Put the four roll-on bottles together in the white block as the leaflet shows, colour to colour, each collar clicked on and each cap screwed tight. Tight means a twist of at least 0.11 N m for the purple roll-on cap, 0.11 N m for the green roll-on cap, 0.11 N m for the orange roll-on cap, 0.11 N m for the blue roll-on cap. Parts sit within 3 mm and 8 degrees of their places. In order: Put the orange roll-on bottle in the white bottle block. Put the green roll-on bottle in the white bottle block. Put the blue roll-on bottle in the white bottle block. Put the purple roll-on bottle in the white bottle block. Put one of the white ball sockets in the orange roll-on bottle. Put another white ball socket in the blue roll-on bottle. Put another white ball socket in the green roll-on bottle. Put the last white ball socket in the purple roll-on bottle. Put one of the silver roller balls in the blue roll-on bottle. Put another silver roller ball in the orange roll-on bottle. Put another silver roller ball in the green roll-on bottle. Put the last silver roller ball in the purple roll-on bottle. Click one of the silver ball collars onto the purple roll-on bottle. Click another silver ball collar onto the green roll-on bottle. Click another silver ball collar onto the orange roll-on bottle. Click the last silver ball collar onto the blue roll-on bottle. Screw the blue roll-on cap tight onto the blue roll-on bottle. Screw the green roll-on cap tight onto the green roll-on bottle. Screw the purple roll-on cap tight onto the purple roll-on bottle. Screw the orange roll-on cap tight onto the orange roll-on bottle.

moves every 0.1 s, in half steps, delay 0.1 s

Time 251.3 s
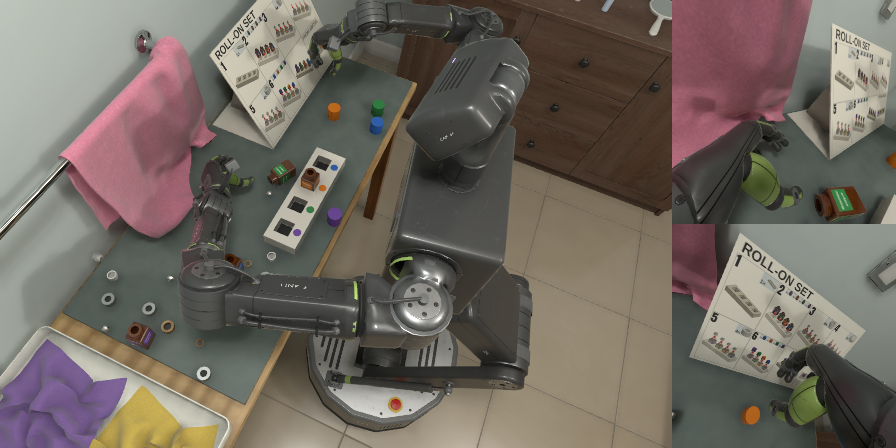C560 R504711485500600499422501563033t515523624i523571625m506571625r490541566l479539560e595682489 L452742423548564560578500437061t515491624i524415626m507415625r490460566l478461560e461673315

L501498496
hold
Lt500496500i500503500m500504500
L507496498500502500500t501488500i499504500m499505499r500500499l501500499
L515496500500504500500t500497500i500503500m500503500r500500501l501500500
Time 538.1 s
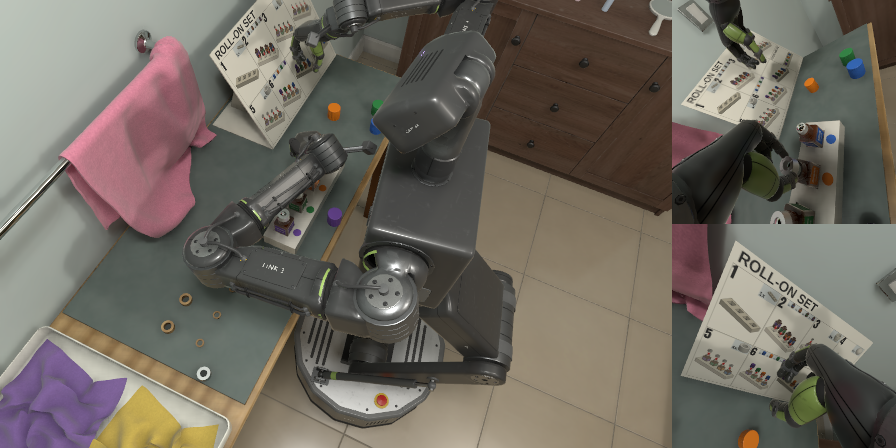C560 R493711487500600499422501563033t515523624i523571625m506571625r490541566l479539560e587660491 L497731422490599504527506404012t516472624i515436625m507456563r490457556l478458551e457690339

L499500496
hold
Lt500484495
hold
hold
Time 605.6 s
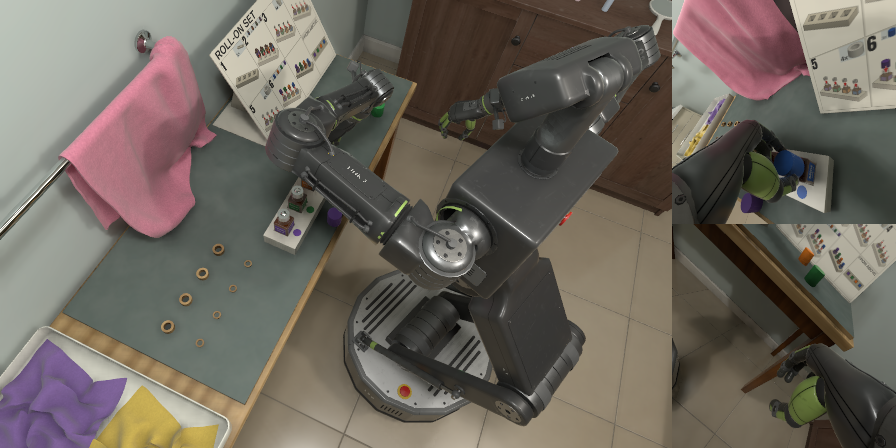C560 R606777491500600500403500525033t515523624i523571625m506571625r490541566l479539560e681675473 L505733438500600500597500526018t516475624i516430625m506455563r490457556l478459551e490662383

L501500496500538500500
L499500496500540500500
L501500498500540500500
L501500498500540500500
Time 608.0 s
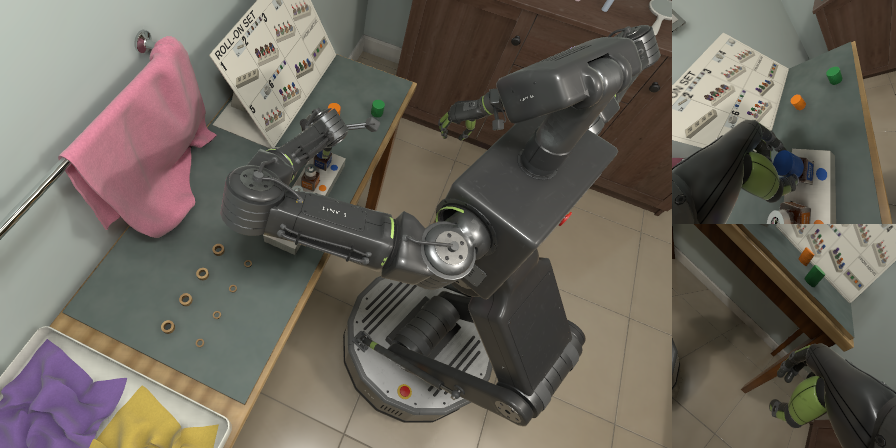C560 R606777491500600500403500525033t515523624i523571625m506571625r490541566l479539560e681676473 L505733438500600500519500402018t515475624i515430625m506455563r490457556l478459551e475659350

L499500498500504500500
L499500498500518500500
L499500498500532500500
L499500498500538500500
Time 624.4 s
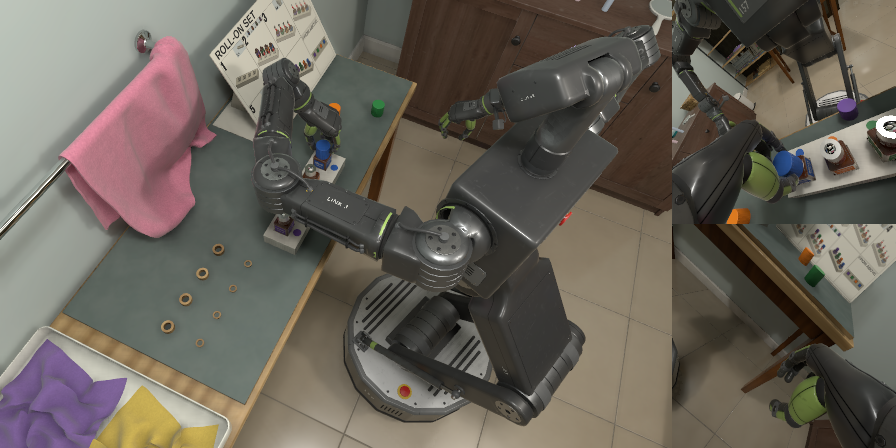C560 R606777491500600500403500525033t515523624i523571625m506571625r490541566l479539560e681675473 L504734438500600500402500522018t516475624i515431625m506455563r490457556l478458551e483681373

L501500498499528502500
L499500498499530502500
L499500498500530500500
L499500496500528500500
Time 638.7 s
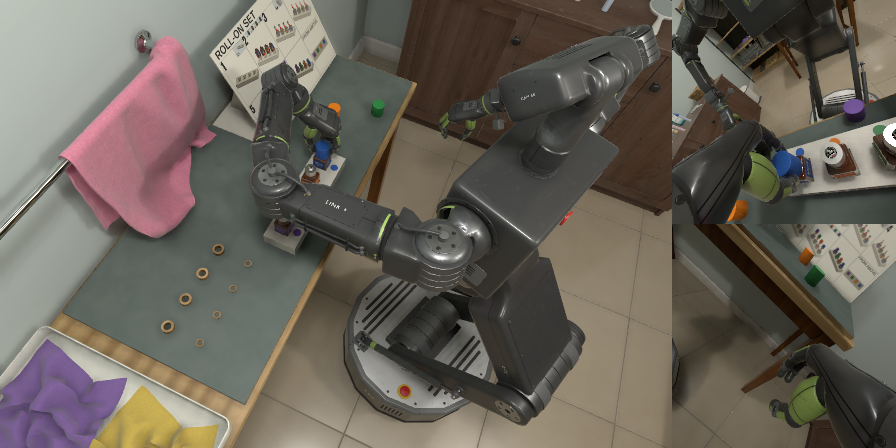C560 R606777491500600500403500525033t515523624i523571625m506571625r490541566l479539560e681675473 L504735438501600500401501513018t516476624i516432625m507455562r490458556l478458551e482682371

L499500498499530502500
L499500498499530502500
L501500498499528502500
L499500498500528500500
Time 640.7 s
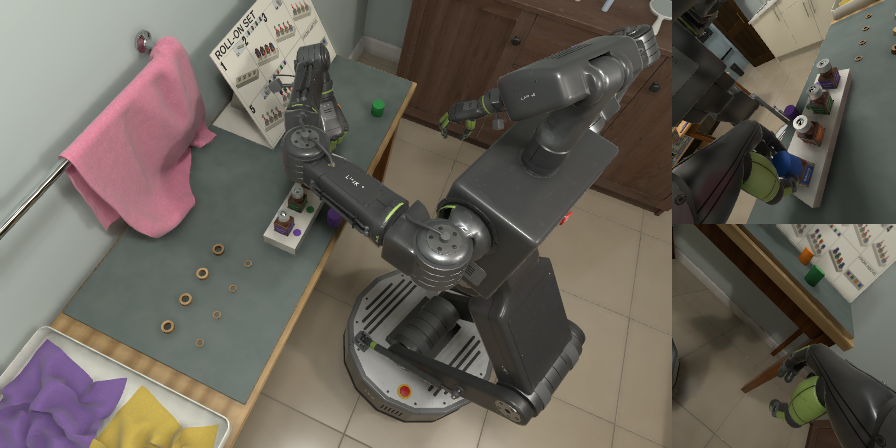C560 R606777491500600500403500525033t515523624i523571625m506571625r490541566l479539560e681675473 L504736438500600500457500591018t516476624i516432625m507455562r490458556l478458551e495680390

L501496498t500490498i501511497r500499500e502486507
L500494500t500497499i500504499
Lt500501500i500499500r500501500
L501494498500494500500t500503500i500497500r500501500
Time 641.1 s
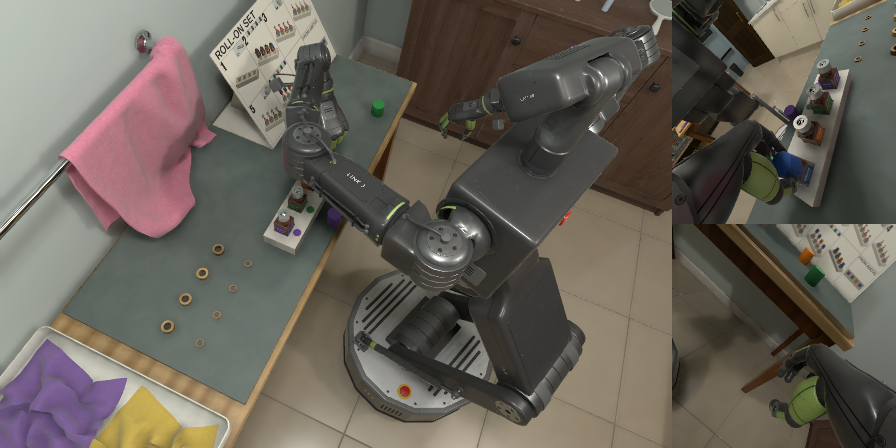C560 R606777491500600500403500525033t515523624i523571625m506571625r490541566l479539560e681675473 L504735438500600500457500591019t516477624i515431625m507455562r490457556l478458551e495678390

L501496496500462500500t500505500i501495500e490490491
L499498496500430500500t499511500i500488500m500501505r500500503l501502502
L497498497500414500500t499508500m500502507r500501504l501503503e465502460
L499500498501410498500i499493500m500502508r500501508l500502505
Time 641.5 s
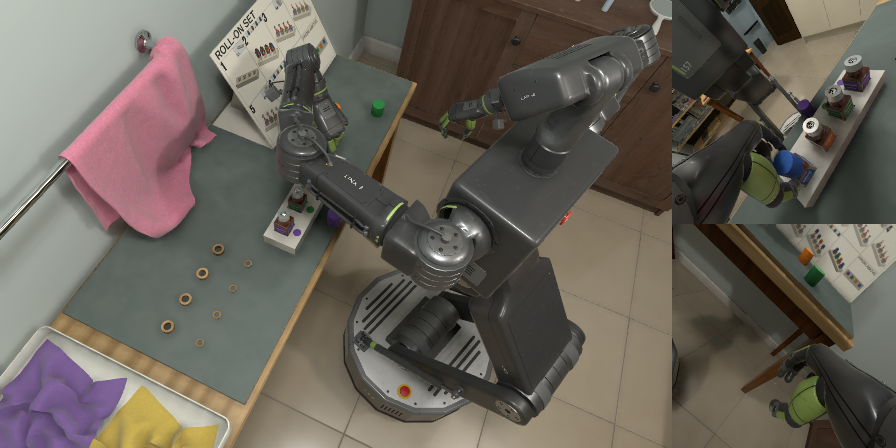C560 R606777491500600500403500525033t515523624i523571625m506571625r490541566l479539560e681675473 L504735438499600500429500570031t516485624i515423625m507456565r490459558l479459552e493677387

L501498498501410498500m500500506r500501506
L501496498500412500500t500501501m500500505l500500502
L501498496502412501500r500500502l500500502
L501496496502410499500r500500502
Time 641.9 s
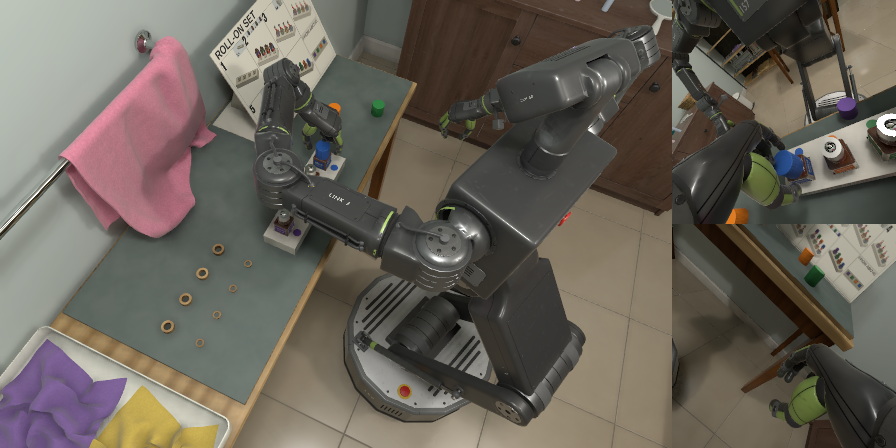C560 R606777491500600500403500525033t515523624i523571625m506571625r490541566l479539560e681676473 L504735439499600499401500512035t515488624i515419625m507457573r490460564l478461556e483679374

L501498496502410499500e465496419
L501498496502412501500l501500502
L501498496500410500500
L501498496502412499500e483472438
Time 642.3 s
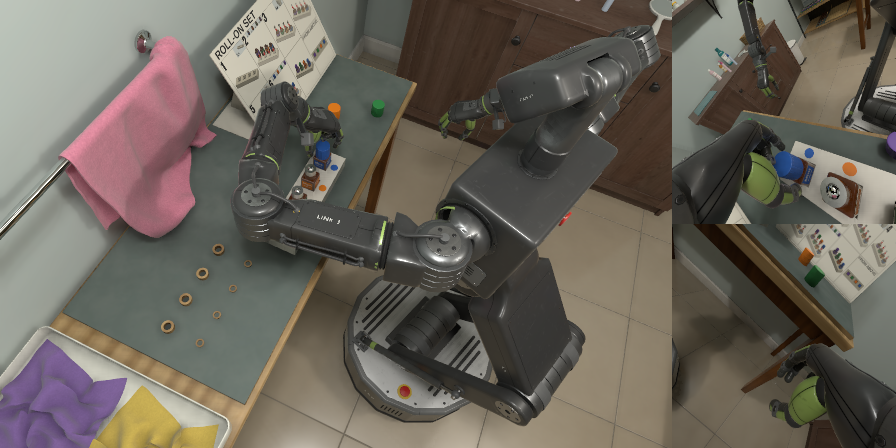C560 R606777491500600500403500525033t515523624i523571625m506571625r490541566l479539560e681675473 L504735438500600499415499447036t515488625i515419625m507457574r490460566l479461558e476678357

L501498496502420499500l500500501
L501498496502428501500
L501498498500432500500
L501498498501434498500e499482489
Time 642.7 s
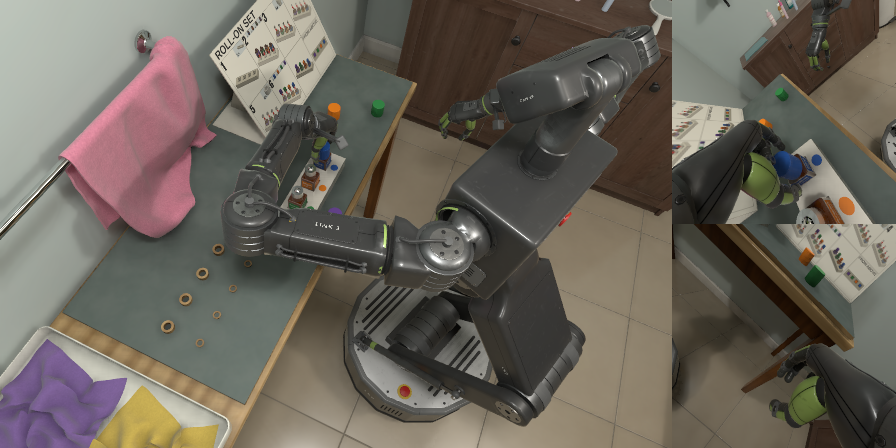C560 R606777491500600500403500525033t515523624i523571625m506571625r490541566l479539560e681676473 L505735438500600500458500409036t515488625i515419625m507457574r490460566l479461560e474671347

L501498496501434498500e497522489
Re500500500 L501498496500428500500e498542499
L499500498500420500500
L499494502502436501500
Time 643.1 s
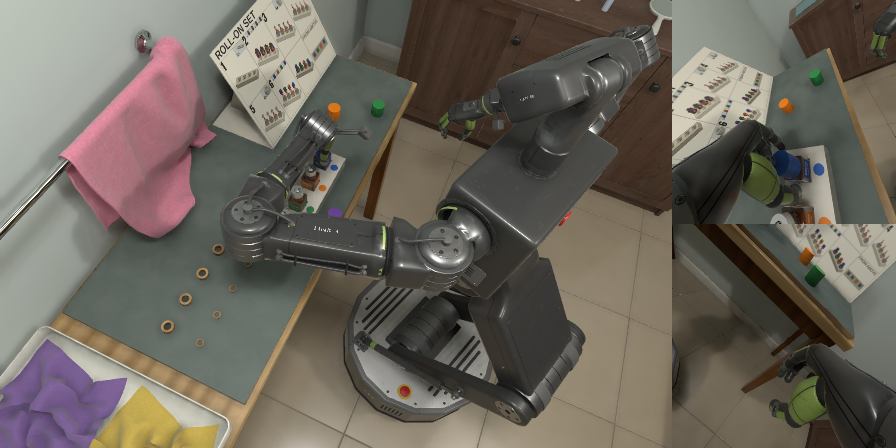C560 R606777491500600500403500525033t515523624i523571625m506571625r490541566l479539560e681676473 L505735438501600500509499400036t515488625i515419625m507457574r490460566l479461560e473674345

L500496500502470501500
hold
hold
Li500501500
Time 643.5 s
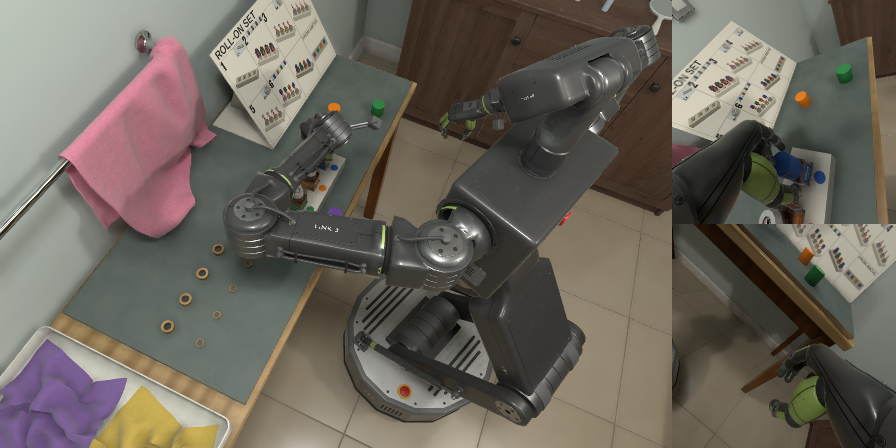C560 R606777491500600500403500525033t515523624i523571625m506571625r490541566l479539560e681676473 L505735438501600501530500404036t515488625i515419625m507457574r490460566l479461560e474676347

L501498498499500502500t500496500i500505500
hold
Lt500496500i500505500
Lt500496500i500505500
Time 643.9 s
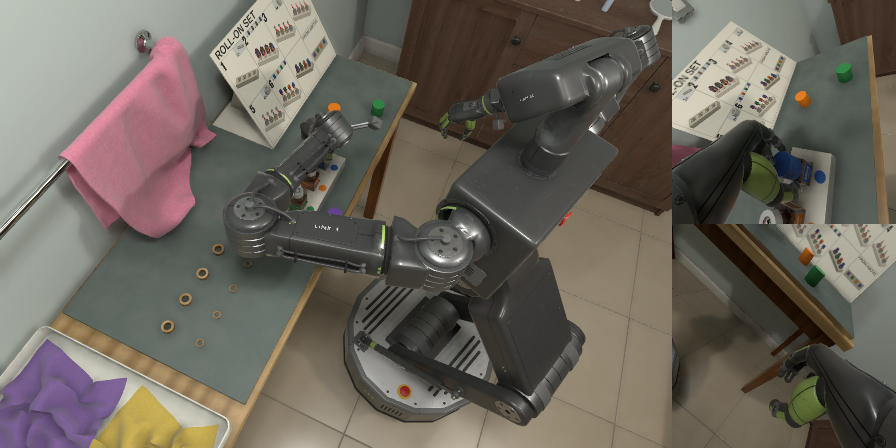C560 R606777491500600500403500525033t515523624i523571625m506571625r490541566l479539560e681676473 L505735438500600500529500404030t515485625i515423625m507457574r490460566l479461560e474676348

Lt500496500i501505500
Lt500496500i501505500
Lt500495500i500505500
Lt500495500i500504500
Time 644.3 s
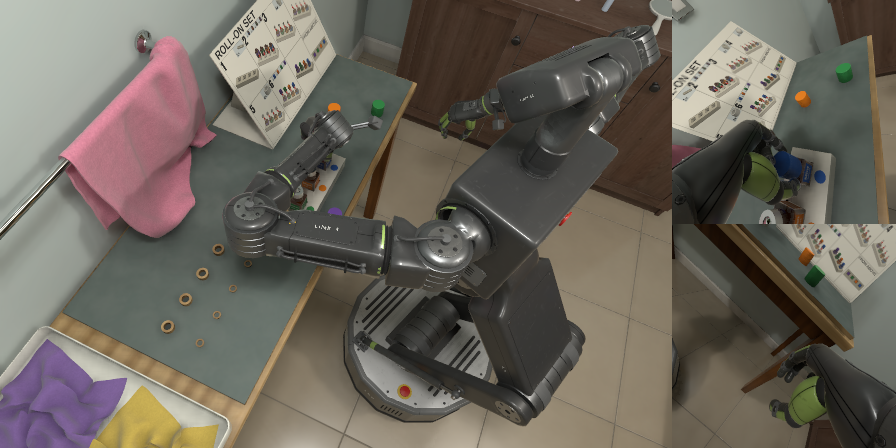C560 R606777491500600500403500525033t515523624i523571625m506571625r490541566l479539560e681675473 L505735438500600500529500404023t515481625i516428625m507457574r490460566l479461560e474676348

Lt500495500i500501500
Lt500494500i500499500
Lt500498499i500502499
Lt500494499i501508499m500500499r500500498l500500499
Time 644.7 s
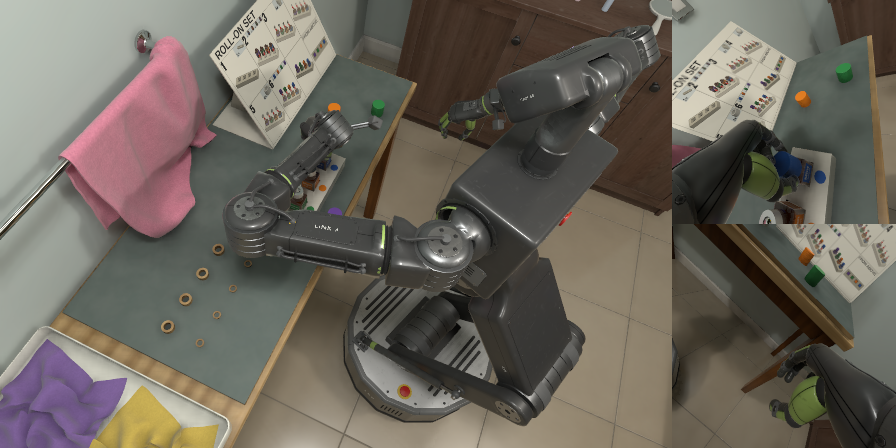C560 R606777491500600500403500525033t515523624i523571625m506571625r490541566l479539560e681675473 L505735438500600500529500404019t515476625i515429626m507457574r490460566l479461560e474676348

Lt500495498i501509498m500500497r500500497l500500497
Lt500494499l501500497
Lt500493499i500508499m500500497r500500497
Lt500492499m500500497r500500497l501499498
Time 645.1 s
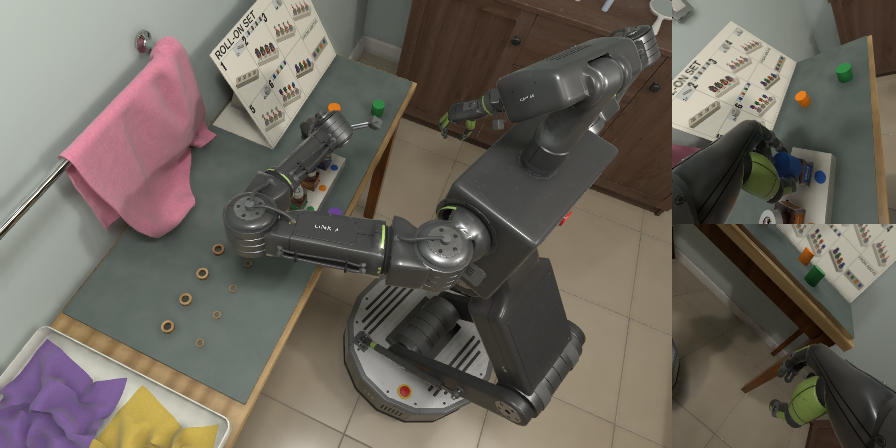C560 R606777491500600500403500525033t515523624i523571625m506571625r490541566l479539560e681675473 L505735438500600500529500404018t515477624i516431625m507457571r490460563l479461557e474676348

L501500496500508500500m500500497l500500498
L499500498500516500500i501508498m500500497r500500497l500500498
L499500498500520500500t500492498i501509498m500500497l500500498
L499500496500520500500t500490498i502510498m500500497r500499497l500499498
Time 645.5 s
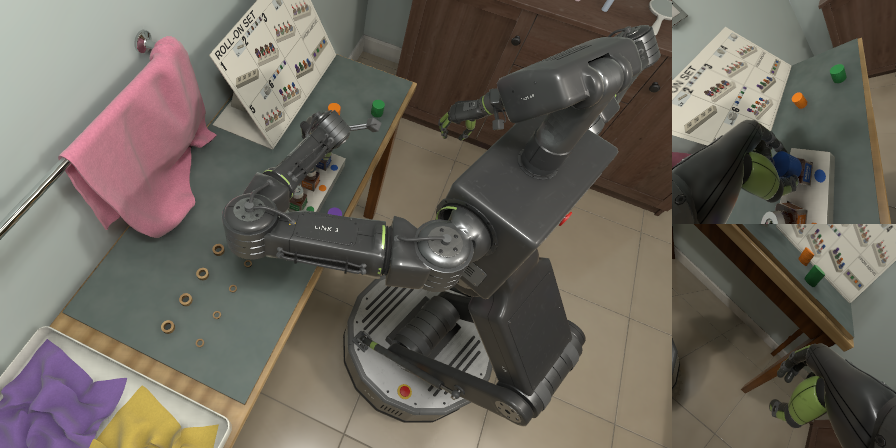C560 R606777491500600500403500525033t515523624i523571625m506571625r490541566l479539560e681675473 L505735438500600500522500402017t516476625i515431625m507457568r490460560l479461555e474676347

L499500496500520500500m500500497l500499498
L499500498500520500500t500489497i502511497m500499498r500499498l500499498
L499500498500522500500t500488497i501513497m500499498r500499498
L501500498500522500500t500486496i501514496l500499499
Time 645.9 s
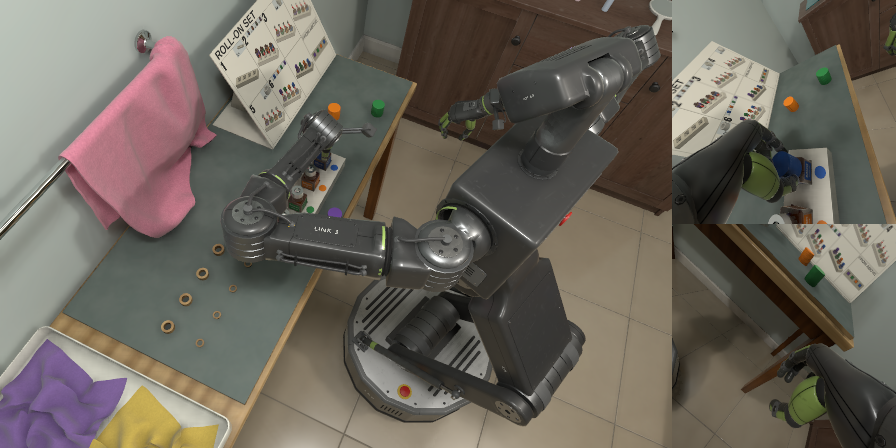C560 R606777491500600500403500525033t515523624i523571625m506571625r490541566l479539560e681676473 L505735438500600500507500400017t516476624i516431625m507456564r490459558l479459552e473675345

L501500498500520500500m500499499l500499499
L499500498500520500500r499499499
L499500498500522500500
L499500498500522500500
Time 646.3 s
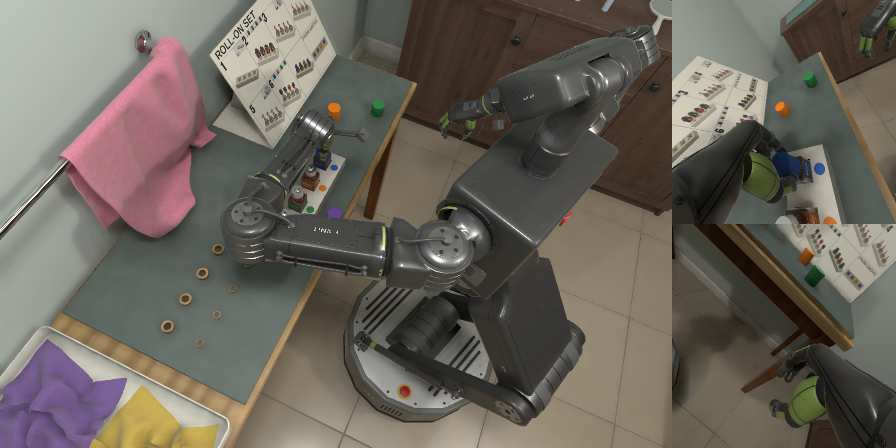C560 R606777491500600500403500525033t515523624i523571625m506571625r490541566l479539560e681676473 L505735438500600500491500400017t517476624i515432625m507455563r490458556l478458551e473674345

L499498498500520500500
L499498498501520498500
L501500498501516498500t497486497i503514497r500499500
L501500498500512500500
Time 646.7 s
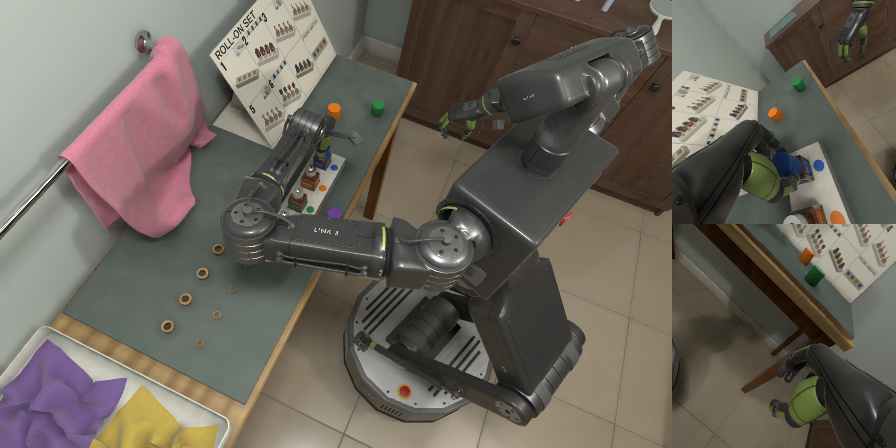C560 R606777491500600500403500525033t515523624i523571625m506571625r490541566l479539560e681676473 L505735438501600500476500403018t518476624i515432625m507455563r490458556l478458551e473674344

L501500498500508500500
L501500498500508500500
L501498498500498500500
hold
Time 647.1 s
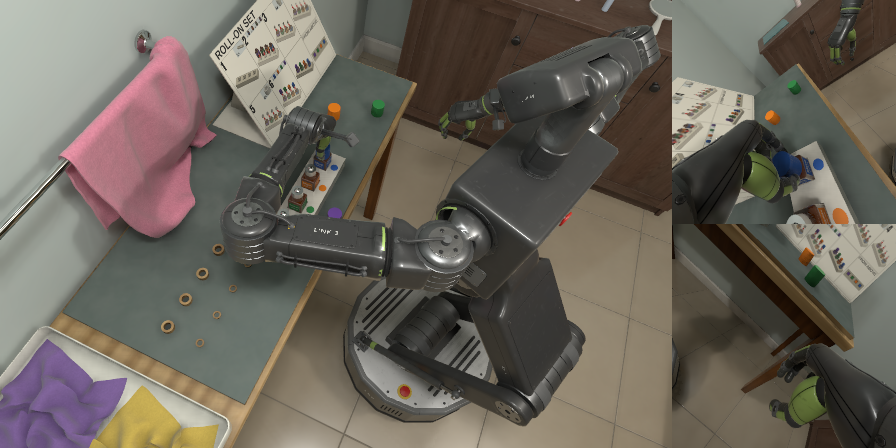C560 R606777491500600500403500525033t515523624i523571625m506571625r490541566l479539560e681676473 L505735438500600500471500404018t518476624i515432625m507455563r490457556l478458551e473675344

Lt496486496
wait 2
L499498498500504500500
L501498498500508500500
L501498498500508500500
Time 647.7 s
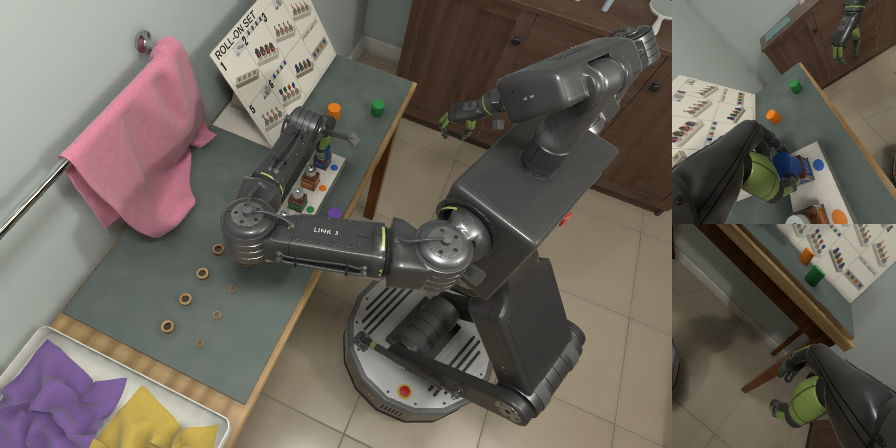C560 R606777491500600500403500525033t515523624i523571625m506571625r490541566l479539560e681676473 L505735438500600500473500404018t517476624i516432625m507455563r490457556l478458551e473675344

L499498498500508500500
L499498498500510500500
L501498498500510500500t495486497i502514496
L501498498500508500500
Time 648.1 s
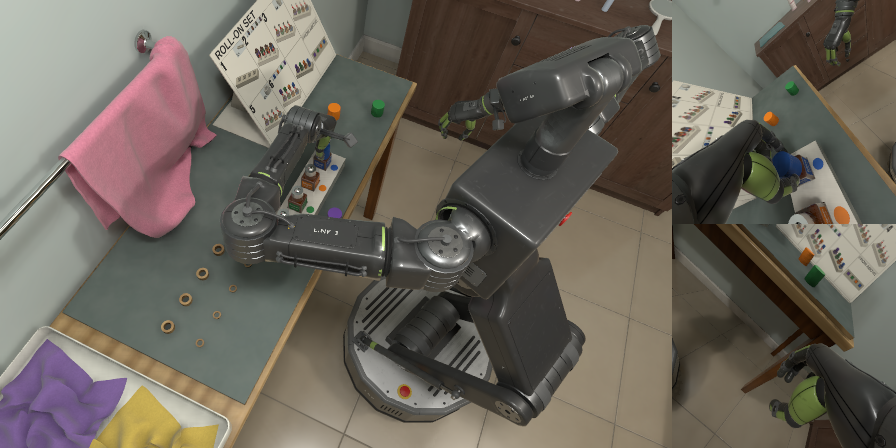C560 R606777491500600500403500525033t515523624i523571625m506571625r490541566l479539560e681676473 L505735438500600500467500406018t517476624i516432625m507455563r490457556l478458551e473675345

L501498498500508500500
hold
L499498498502504501500
L499500498502504501500
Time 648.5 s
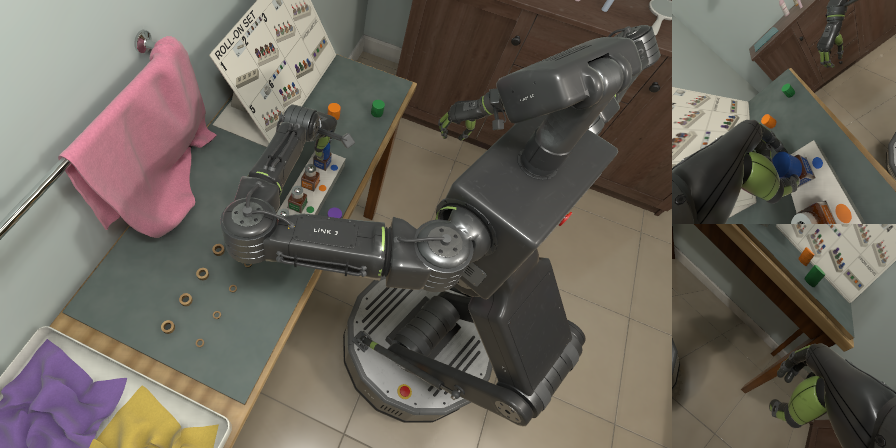C560 R606777491500600500403500525033t515523624i523571625m506571625r490541566l479539560e681676473 L505735438500600499462500407018t517476624i515432625m507455563r490457556l478458551e473676345

L499500498500504500500
L499500498500504500500
L501500498500504500500
L499500498500504500500
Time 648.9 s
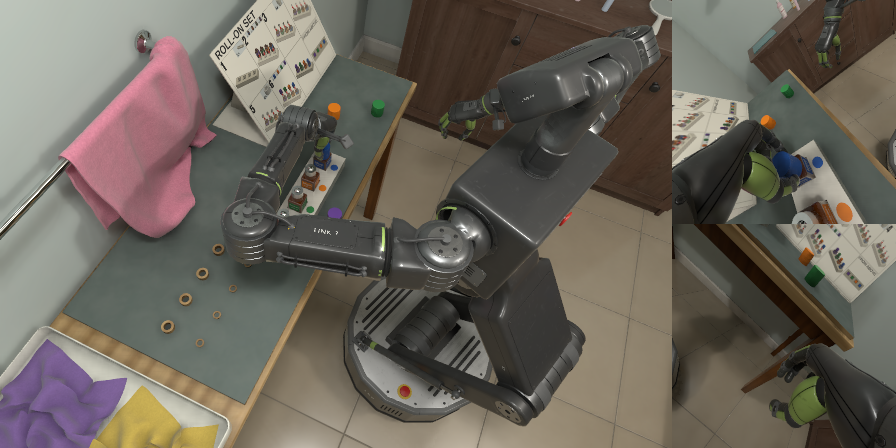C560 R606777491500600500403500525033t515523624i523571625m506571625r490541566l479539560e681676473 L505735438500600500460500408018t517476624i515432625m507455563r490457556l478458551e473676345

L499500498500504500500
L499500498500504500500
L499500498500504500500
L499500498500504500500
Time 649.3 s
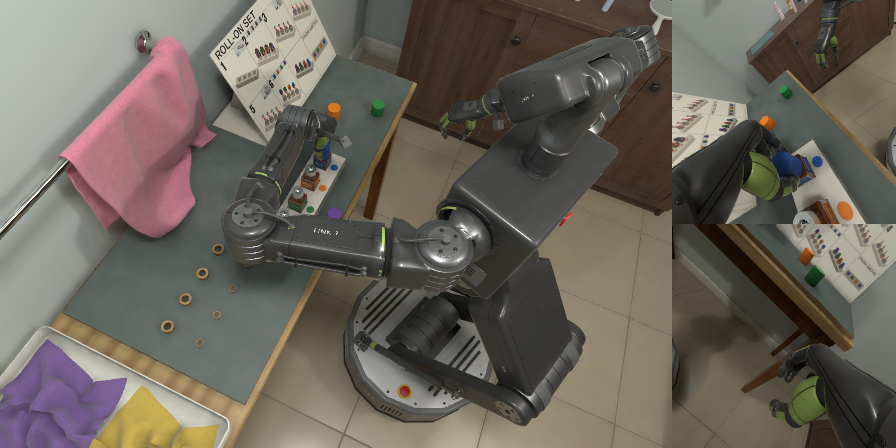C560 R606777491500600500403500525033t515523624i523571625m506571625r490541566l479539560e681676473 L505735438500600500458500409018t517476624i515432625m507455563r490457556l478458551e473676345

L499500498500504500500t494486496
hold
L501500498500504500500
hold
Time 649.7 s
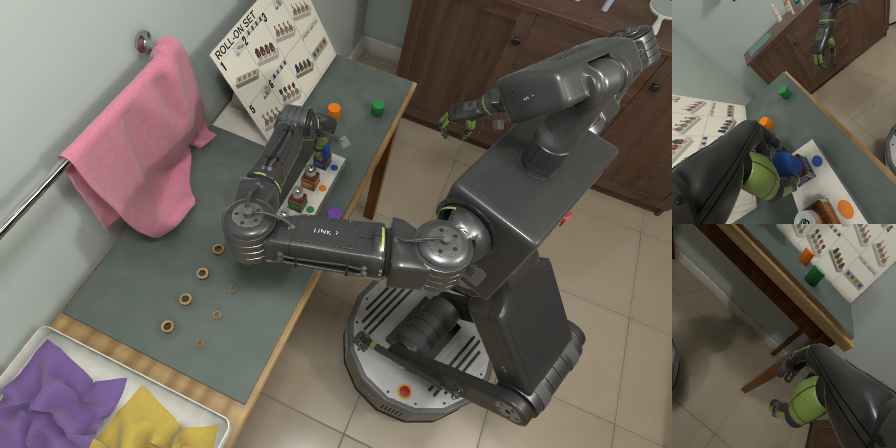C560 R606777491500600500403500525033t515523624i523571625m506571625r490541566l479539560e681676473 L505735438500600500457500410018t517476624i515432625m507455563r490457556l478458551e473676345

L501498498500504500500
hold
L501498498500500500500
hold
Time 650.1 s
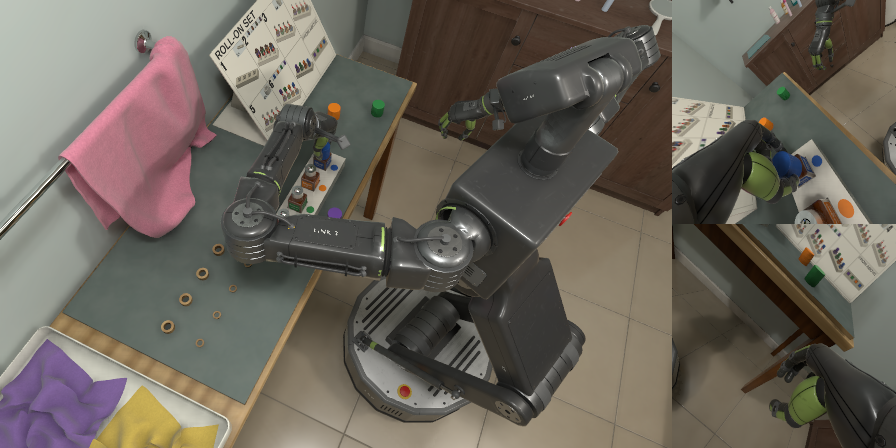C560 R606777491500600500403500525033t515523624i523571625m506571625r490541566l479539560e681676473 L505735438500600500455500411018t517476624i515432625m507455563r490457556l478458551e473677345

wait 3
Lt495488497i502513497
Lt498495499i501505499
Lt500501500i500499500
Lt500503500i500497500
Lt500504500i500495500
Lt499510500i500489500m500501504r500501502l501502502
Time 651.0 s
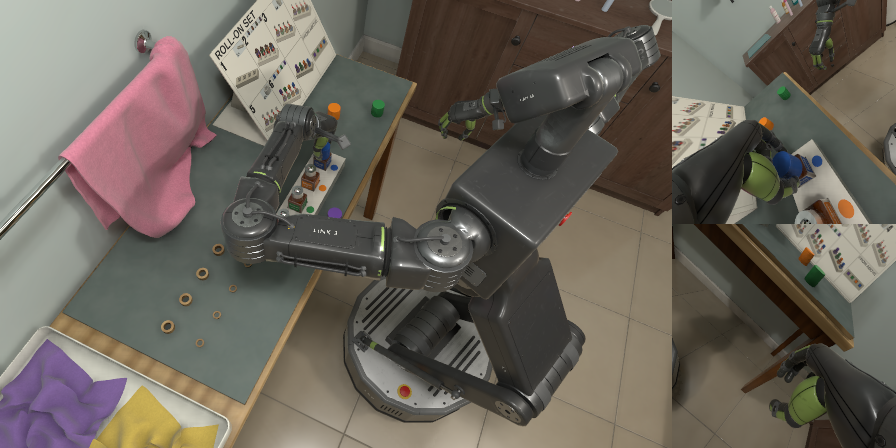C560 R606777491500600500403500525033t515523624i523571625m506571625r490541566l479539560e681676473 L505735438500600500455500410022t517479624i515429625m507455563r490457556l478458551e473676345

Lt499508500i500491500m500502507r500503504l501503503
Lm500502508r500502506l500501504
Lm499500506r500501503l500501503
Lm499499504r500500502
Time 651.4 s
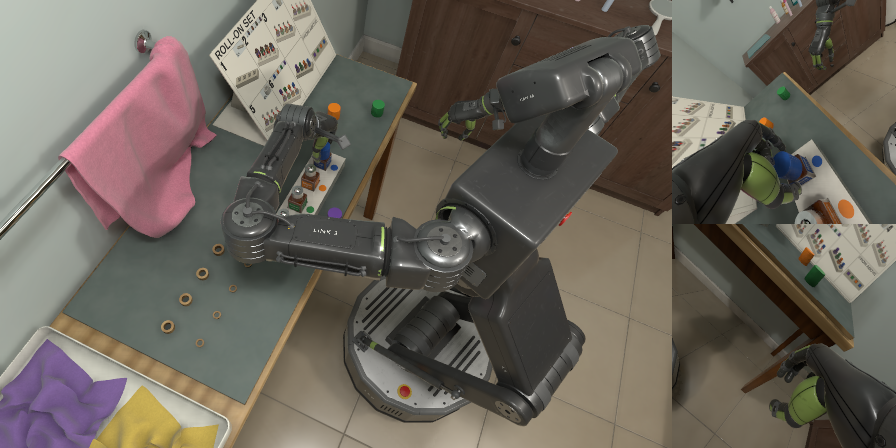C560 R606777491500600500403500525033t515523624i523571625m506571625r490541566l479539560e681675473 L505735438500600500455500411033t516487624i515420625m507457570r490460561l478461555e473677346

Lm500499503r500500502l500500502
Lm500500502l500500502
Lr500500502
Lr500500502l501500502
Lr500500502
L499490498r500500502l500500502
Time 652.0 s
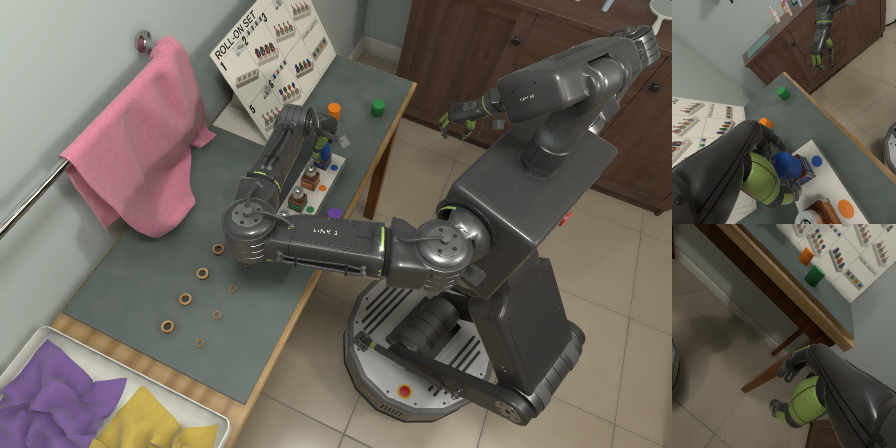C560 R606777491500600500403500525033t515523624i523571625m506571625r490541566l479539560e681675473 L505735438500600500455500411034t515487624i515420625m506457574r490460564l479461558e473677346

L498478499l500500501
L501464498l500500501
L503456497
L501458496
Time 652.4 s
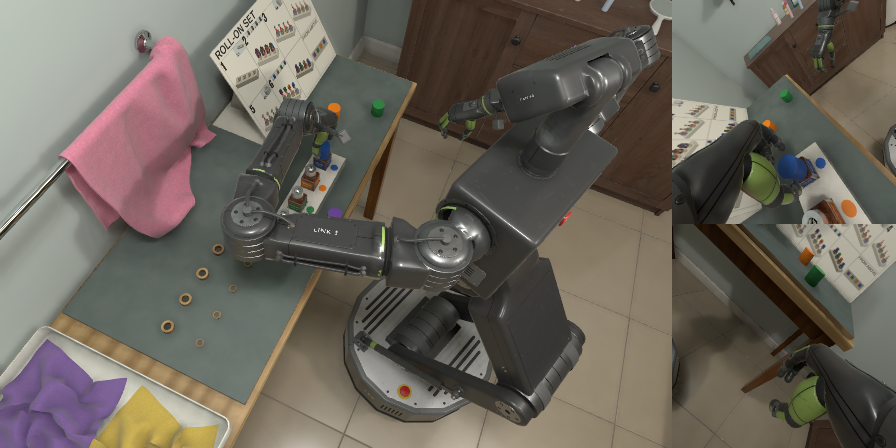C560 R606777491500600500403500525033t515523624i523571625m506571625r490541566l479539560e681675473 L505730438500600500455500411034t515487624i515420625m506457574r490460566l479461559e473675345

L501468496
L499482496
L501492498
hold
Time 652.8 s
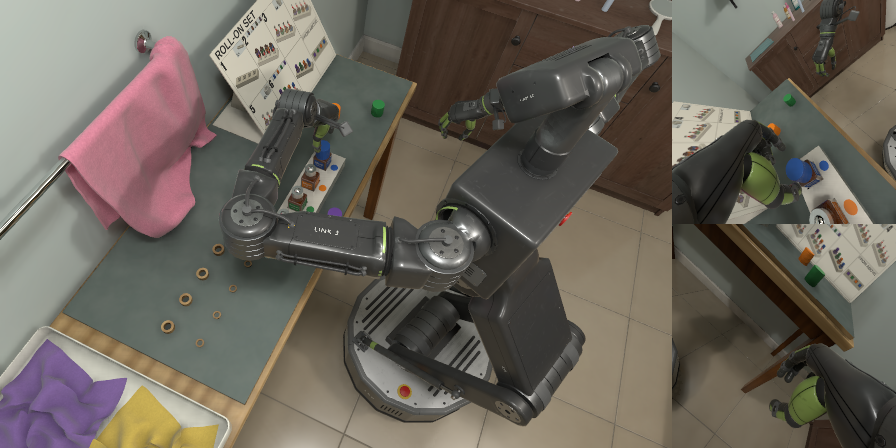C560 R606777491500600500403500525033t515523624i523571625m506571625r490541566l479539560e681675473 L505725438500600500455500411034t515487624i515420625m506457574r490460566l479461560e473672345

L501498498
hold
L504498501500498500500
L508496508500496500500
L519494523502490501500
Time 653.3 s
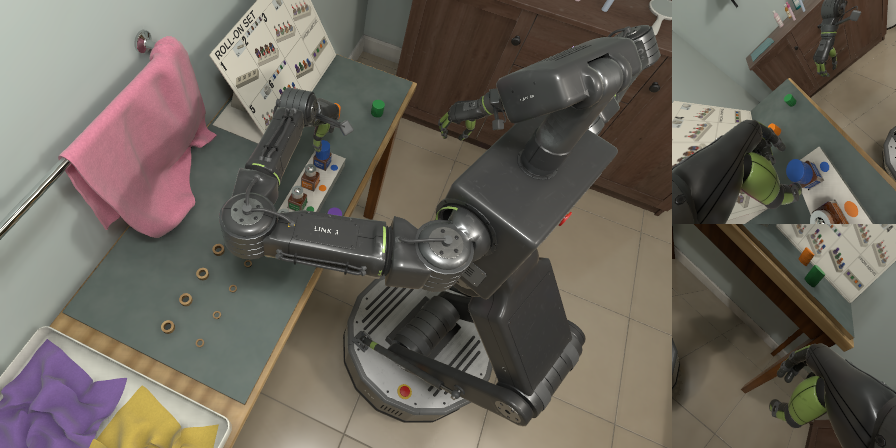C560 R606777491500600500403500525033t515523624i523571625m506571625r490541566l479539560e681675473 L505724439500600499456500410034t515487624i515420625m506457574r490460566l479461560e473672345

L528494536502486501500e508484541
L539494547500482500500
L546494553500478500500
L547498556500478500500
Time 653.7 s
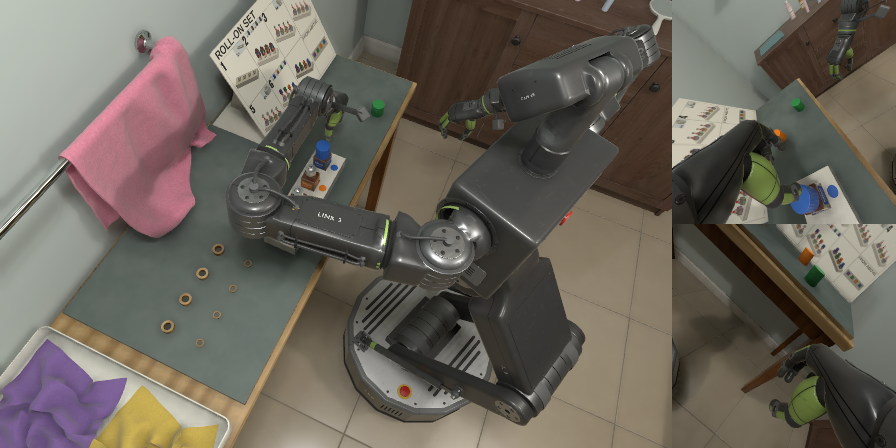C560 R606777491500600500403500525033t515523624i523571625m506571625r490541566l479539560e681675473 L512724448500600499467499406034t515487624i515420625m506457574r490460566l479461560e475669354

L547502558502478501500
L545508557502478501500e530492568
L541514558502480501500
L539516558502480501500
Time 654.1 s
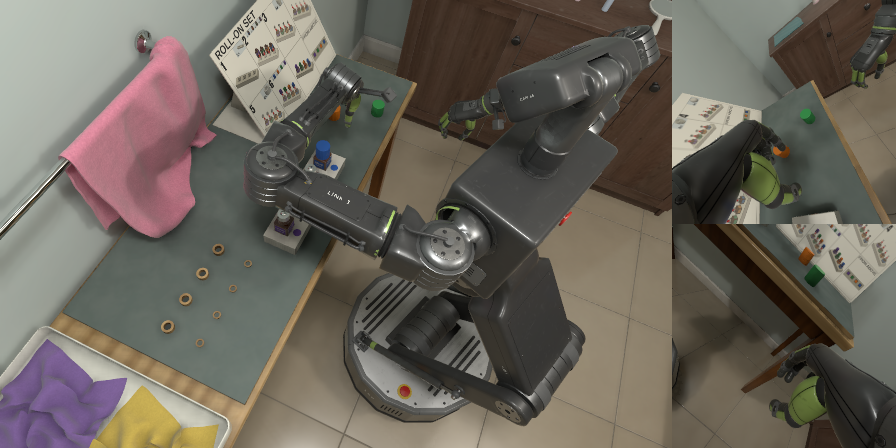C560 R606778491500600500403500525033t515523624i523571625m506571625r490541566l479539560e681676473 L522725461500600500483500402034t515487624i515420625m506457574r490460566l479461560e480668369

L541518558502480501500
L539520556500480500500
L539518556500480500500
L539514558502478501500e556506564
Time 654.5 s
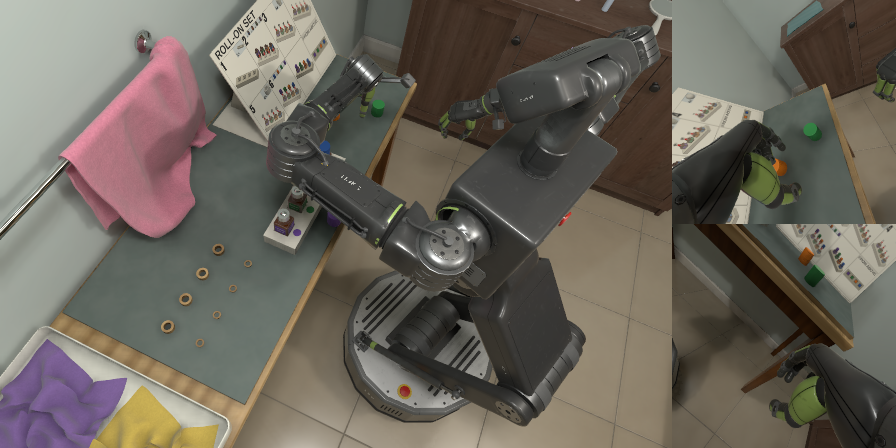C560 R606777491500600500403500525033t515523624i523571625m506571625r490541566l479539560e681676473 L531730474500600499497499400034t515487624i515420625m506457574r490460566l479461560e489670383

L538514561502478501500e560516563
L538516560501480502500e564536556
L539520556502482501500e565556550
L531530539502486501500e555560535
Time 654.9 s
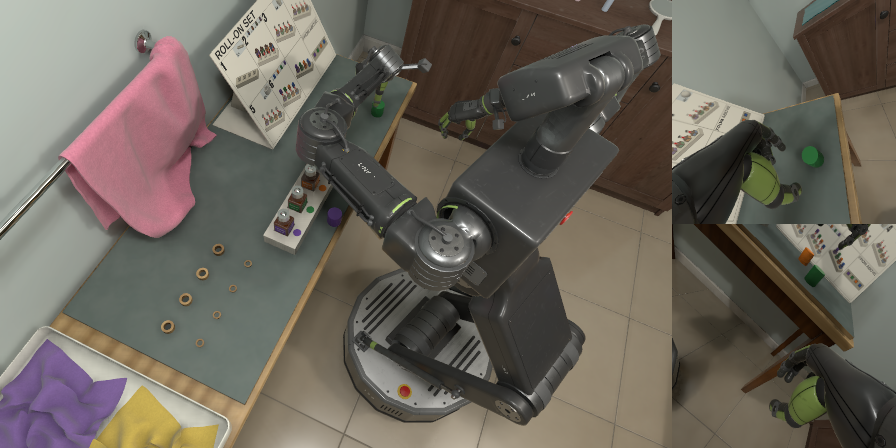C560 R606777491500600500403500524033t515523624i523571625m506571625r490541566l479539560e681675473 L539733488500600499513499401034t516487624i515420625m506457574r490460566l479461560e502674396

L518542519502490501500e538558520
L507536506
L502524499
L501512498
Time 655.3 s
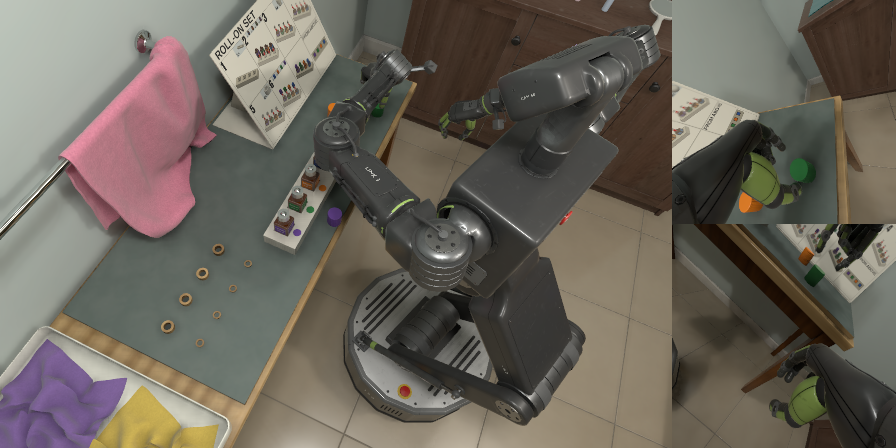C560 R606777491500600500403500525033t515523624i523571625m506571625r490541566l479539560e681675473 L543741493500600500519500402034t516487624i515420625m506457574r490460566l479461560e510685401

L501502498
hold
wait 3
L501504496
L503510495
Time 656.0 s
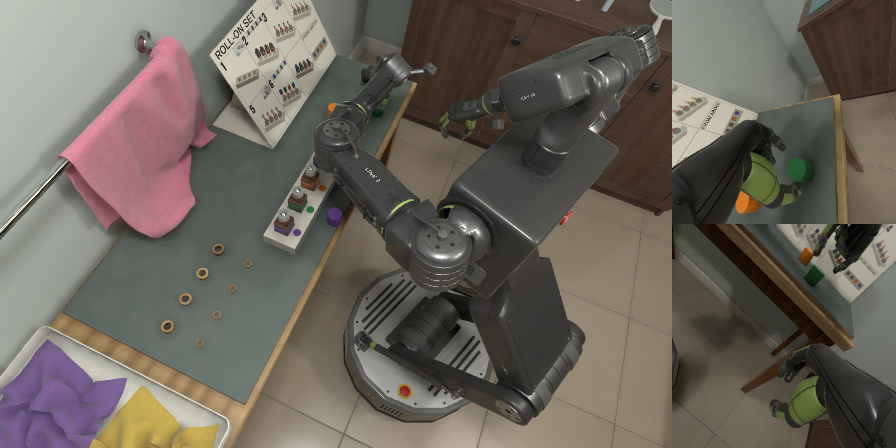C560 R606777491500600500403500525033t515523624i523571625m506571625r490541566l479539560e681675473 L543743493500600500519500402034t515487624i515420625m506457574r490460566l479461560e510686401

L504516493
L502522494
L499524496
L501522496e510526501
